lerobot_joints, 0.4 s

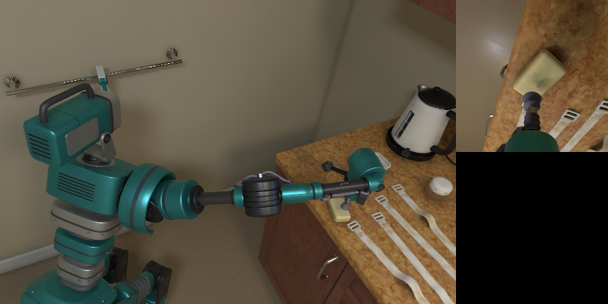R joints 24 115 -28 35 -46 91 -139, 295 -687 963, 0 0 -100, 99 -17 0, 40. Torso joints 311. Camera -399 -554 1778, 67 23 -71, 36 -93 4
{"j1.pos": 23.8, "j2.pos": 114.9, "j3.pos": -27.9, "j4.pos": 35.5, "j5.pos": -45.9, "j6.pos": 91.0, "j7.pos": -138.6, "grip.pos": 100, "t1.pos": 310.5}

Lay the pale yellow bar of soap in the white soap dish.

{"j1.pos": 25.1, "j2.pos": 114.3, "j3.pos": -28.7, "j4.pos": 36.7, "j5.pos": -46.6, "j6.pos": 89.9, "j7.pos": -138.2, "grip.pos": 100, "t1.pos": 310.5}
